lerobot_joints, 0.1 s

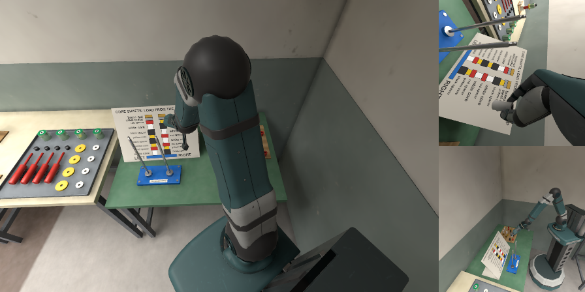R joints 7 21 128 -22 -55, 590 -87 1029, 35 -54 -76, 83 55 -1, 4, tips 15 34 124, 16 63 125, 7 44 66. Torso joints 700. Base. Head -36 52. Camera 1 129 1645, 50 -36 -78, -58 -81 0
{"j1.pos": 7.3, "j2.pos": 21.5, "j3.pos": 127.8, "j4.pos": -21.5, "j5.pos": -54.8, "grip.pos": 4, "thumb_x.pos": 15.2, "thumb_y.pos": 34.3, "thumb_z.pos": 124.2, "index_x.pos": 15.7, "index_y.pos": 63.1, "index_z.pos": 125.3, "middle_x.pos": 6.6, "middle_y.pos": 43.8, "middle_z.pos": 65.6, "t1.pos": 699.5, "forward.pos": 0.0, "left.pos": 0.0, "turn_left.pos": 0.0, "pan.pos": -35.6, "tilt.pos": 51.7}

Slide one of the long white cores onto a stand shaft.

{"j1.pos": 1.7, "j2.pos": 18.9, "j3.pos": 126.3, "j4.pos": -17.5, "j5.pos": -54.5, "grip.pos": 0, "thumb_x.pos": 15.9, "thumb_y.pos": 39.0, "thumb_z.pos": 122.8, "index_x.pos": 16.3, "index_y.pos": 58.3, "index_z.pos": 123.9, "middle_x.pos": 6.5, "middle_y.pos": 43.8, "middle_z.pos": 65.5, "t1.pos": 699.5, "forward.pos": 0.1, "left.pos": 0.0, "turn_left.pos": 0.0, "pan.pos": -35.5, "tilt.pos": 51.7}
